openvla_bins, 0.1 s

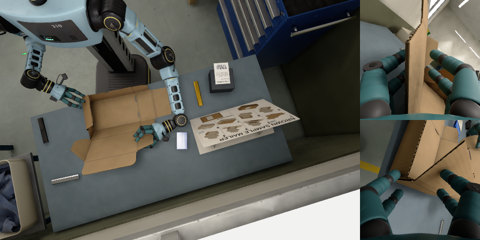R -502 -96 1037, 73 39 56, 40 43 -81, 61, tips 19 -38 131, 19 39 131, -19 38 131, -19 -38 131. L -194 99 972, -88 44 -17, -27 -76 -59, 29, tips 19 23 131, 19 -23 131, -19 -22 131, -19 23 131. Base. Camera 1110, 0 -13 -99

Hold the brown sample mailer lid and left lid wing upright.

128 128 128 128 128 128 105 128 128 128 128 127 128 128 128 128 128 128 128 129 128 128 128 128 128 45 128 128 128 128 128 128 128 128 128 128 128 128 128 128 128
